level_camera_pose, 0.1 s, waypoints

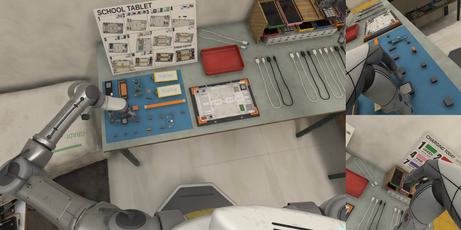R 428 490 460, 0 100 0, -6 0 100, 104, tips 9 -10 133, 25 112 135, 7 113 135, -11 113 131. L -226 940 338, 8 97 -23, -98 4 -17, 15, tips 16 -29 122, 18 -72 124, 7 -47 80, -11 -43 71. Base. Camera 956, -1 93 36, 100 1 0
R607622365500600500494500600104t500500500i500500500m500500500r500500500 L444735334508597477402504483015t500500500i500500500m500500500r500500500 B500500500

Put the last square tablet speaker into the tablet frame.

L443736334508597477401504484015i500501499 B500499500
